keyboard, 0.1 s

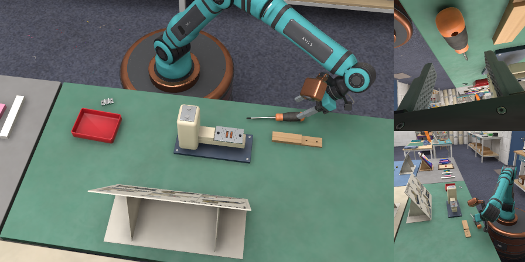R 331 1225 904, -71 71 2, -3 0 -100, 62. Camera 1295, -2 83 55, 100 2 0

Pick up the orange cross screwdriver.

-
